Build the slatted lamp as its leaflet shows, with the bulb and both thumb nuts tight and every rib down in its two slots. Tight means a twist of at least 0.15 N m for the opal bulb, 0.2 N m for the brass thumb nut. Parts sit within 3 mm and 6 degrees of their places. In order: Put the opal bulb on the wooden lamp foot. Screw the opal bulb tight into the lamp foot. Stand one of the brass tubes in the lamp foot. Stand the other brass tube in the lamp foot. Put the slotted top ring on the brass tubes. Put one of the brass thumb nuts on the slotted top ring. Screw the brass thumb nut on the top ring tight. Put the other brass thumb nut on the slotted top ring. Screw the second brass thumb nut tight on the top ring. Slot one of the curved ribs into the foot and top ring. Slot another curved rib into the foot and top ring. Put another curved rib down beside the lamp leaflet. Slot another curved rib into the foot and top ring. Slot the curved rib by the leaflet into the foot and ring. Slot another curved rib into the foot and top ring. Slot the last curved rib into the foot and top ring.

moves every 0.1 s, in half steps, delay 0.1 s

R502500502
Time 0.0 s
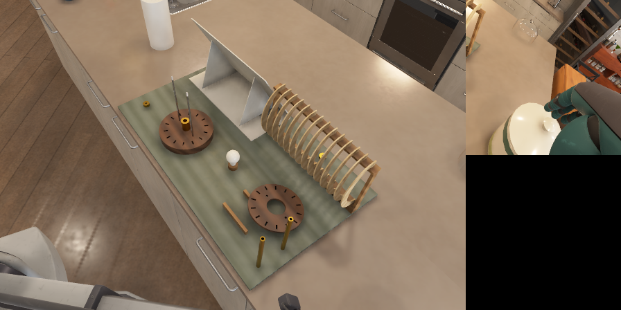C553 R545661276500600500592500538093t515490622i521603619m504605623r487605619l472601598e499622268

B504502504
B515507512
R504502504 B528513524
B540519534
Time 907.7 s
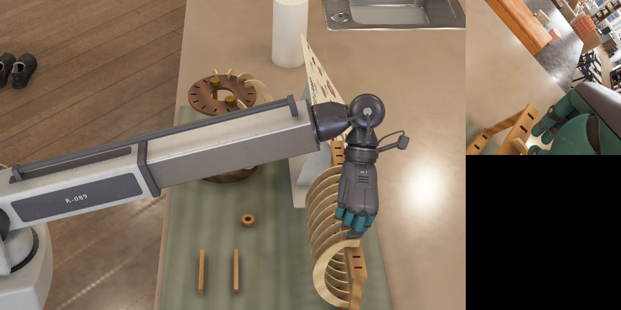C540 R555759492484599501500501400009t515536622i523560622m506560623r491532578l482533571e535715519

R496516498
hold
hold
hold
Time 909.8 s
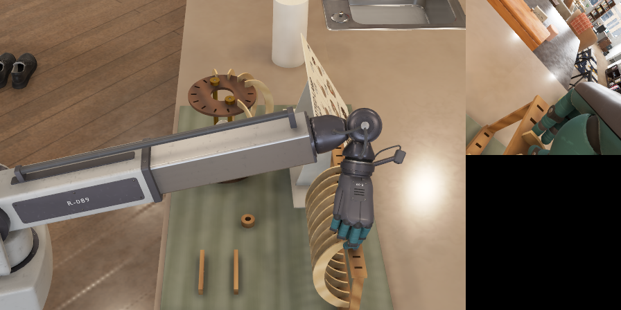C540 R554764493484599500499500400009t515536622i523560622m506560623r491532578l482533571e534719519

hold
R500500500
hold
Rt500502500i500499500m500498500
Rt500503499m500498499
Rt500508497i500496499m500496498r500499497l501499498
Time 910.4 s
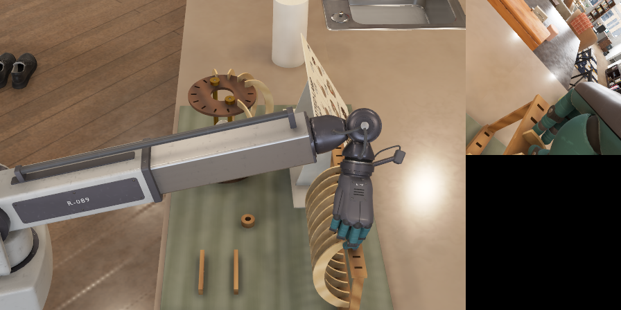C540 R554764493484599500499500400007t515537622i523559622m506559623r491532578l482533571e534720520

Rt500501500i501500500m500499500r500500499l500500501
Rt500503499i500498500m500498500l500500499
Rt501506498i499497499m500496499r500499496l501500497
Rt501509496i499495499m500495498
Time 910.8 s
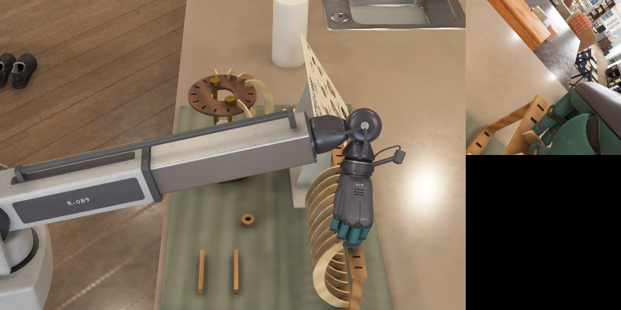C540 R554764493484599500499500400001t515541621i523557622m506557622r491531576l482532568e534720520

Rt501507497i499496499r500499496l502499496
Rr500499496l501499496
Rt500505498r500499496
Rt500504499i500498499m500498499r500499496l501499496
Rr500499496l501500496
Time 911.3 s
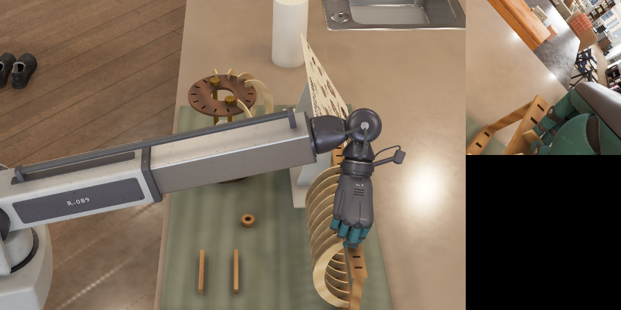C540 R554764493484599500499500400001t515541621i523557622m506556622r492529571l483531563e534720520

Rt501508497i499496499m500496498r500499496
Rt501509497r500499496l501500497
Ri499495499m499495498r500500496l500500498
Rr500500496l500500498
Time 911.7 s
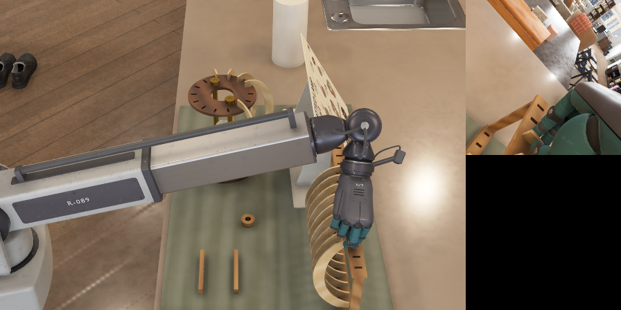C540 R554764493484599500499500400000t515541621i523557622m506556622r492528566l483531558e534720520

hold
Rt501509496m500495498r500500497
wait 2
R500498500
R500496500
R501492502
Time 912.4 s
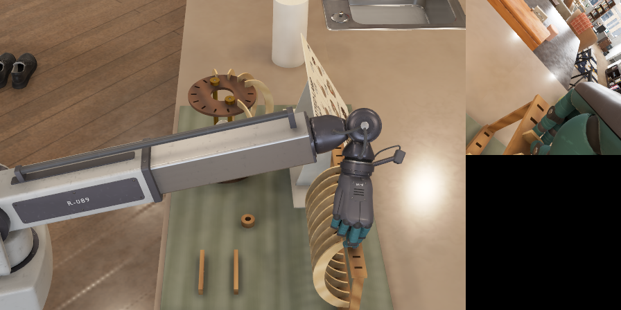C540 R554764493484599500499500400000t515541621i523556622m506556622r492528564l483531557e534719520

R501490502
R500488500
R500488500
R500490500
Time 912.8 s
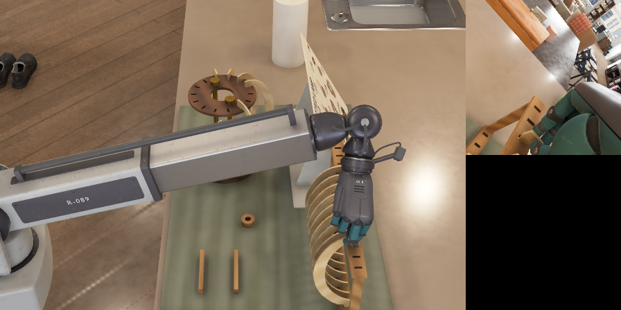C540 R554762493484599500499500400000t515541621i523556622m506556622r492528564l483531557e534717520

hold
hold
hold
R500492500
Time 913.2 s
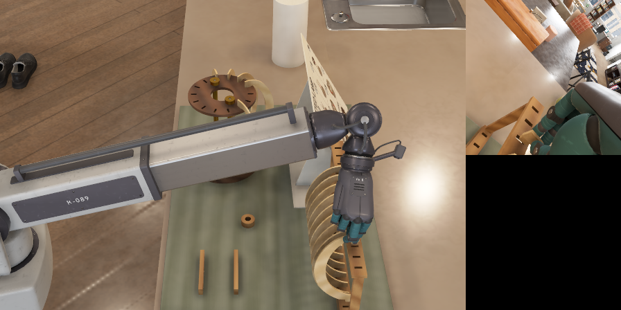C540 R553761493484599500499500400000t515541621i523556622m506556622r492528564l483531557e534717520

R502482499
R502474499
R502472499
R500474500
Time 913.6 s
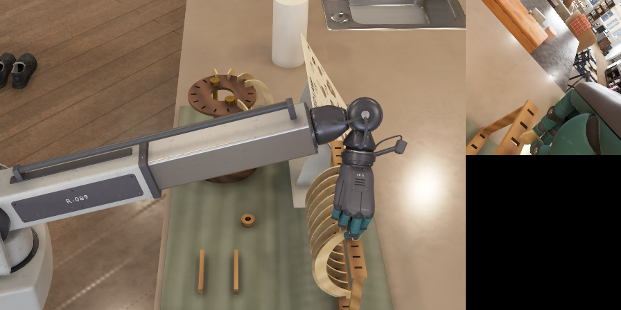C540 R554756493484599500499500400000t515541621i523556622m506556622r492528564l483531557e534713520

R500480500
R500488500
hold
hold
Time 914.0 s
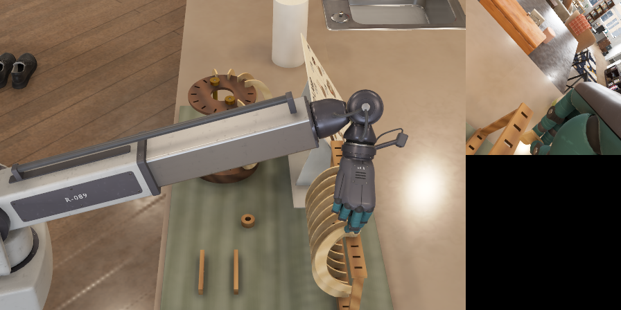C540 R553754493484599500499500400000t515541621i523556622m506556622r492528564l483531557e534710520

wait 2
R494498499
R484496499
R467492499
R453490499
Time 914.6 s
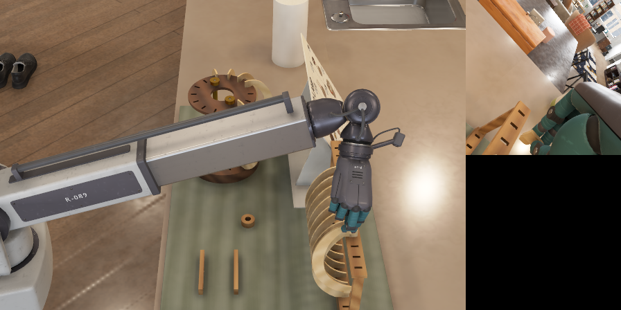C540 R550753493484599500499500400000t515541621i523556622m506556622r492528564l483531557e530710520

R441492500496496501500
R440496501493490500500
R445496502487482502500
R456496504485474503500
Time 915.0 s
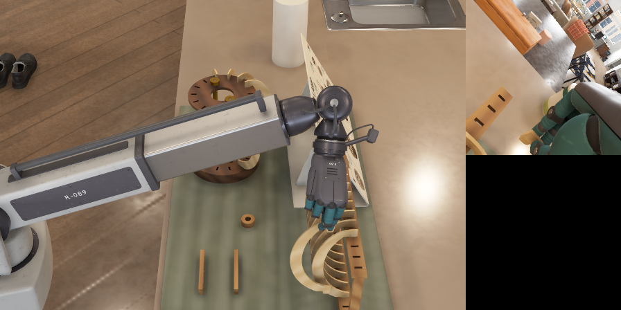C540 R538751493485599494506495400000t515541621i523556622m506556622r492528564l483531557e516710522

R463498509488468504500
R469500515493466505500t500509496i500497499
R473502521495466506500
R476502525496466505500
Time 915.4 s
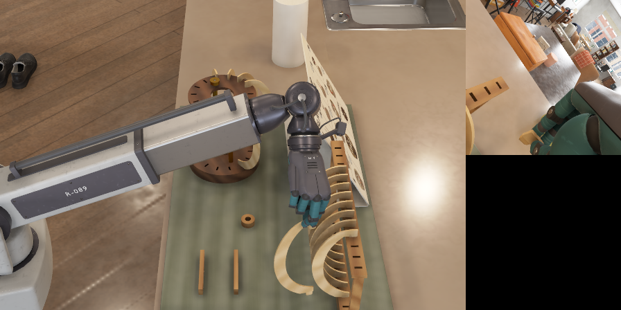C540 R530751497484597483533489406000t515541621i524556622m506556622r492528564l483531557e503712527

R478500528498466504500
R480500531501466502500
R482500533501466502500
R483500534501466502500
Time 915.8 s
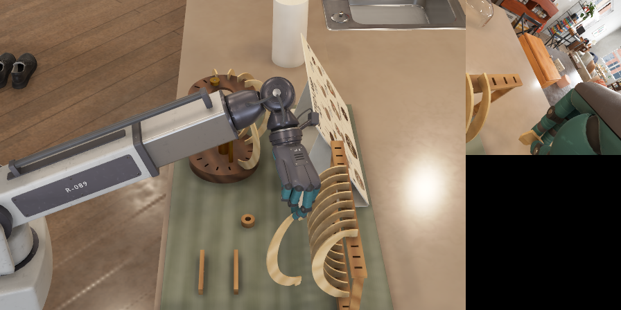C540 R526751502487597479553489416000t515541621i524556622m506556622r492528564l483531557e492713530

R485498540502466503500
R486500542502466503500
R490500544504466502500
R491500543504466502500
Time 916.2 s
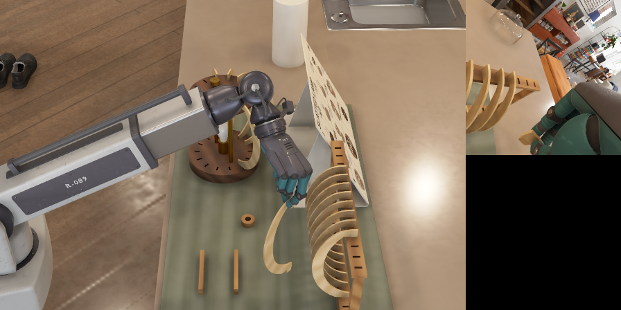C540 R523751511491597478573491432000t515541621i524556622m506556622r492528564l483531557e482713534

R492500545502464503500
R492500547501464502500
R491498550503466500500
R494500551504466502500
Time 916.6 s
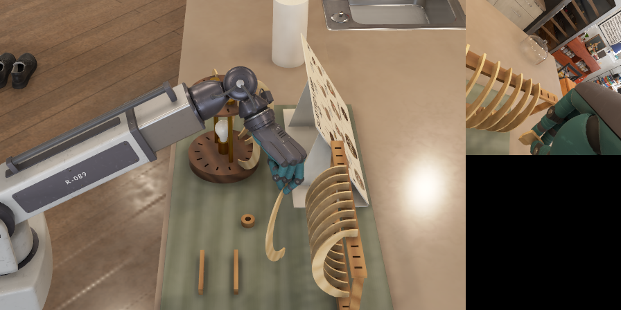C540 R521751522495597477588493452000t515541621i524556622m506556622r492528564l483531557e475712537

R497500554502466503500
R496502557502464503500
R496502557503464500500
R499504557503466500500
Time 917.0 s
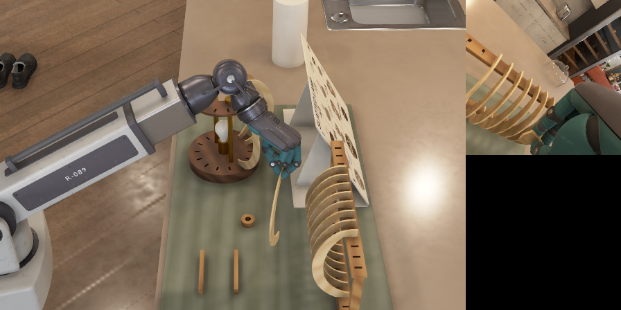C540 R520751533500597477597495476000t515541621i524556622m506556622r492528564l483531557e471712541

R501504556504466502500
R502504558504466502500
R503502559504466502500
R502502562504464502500
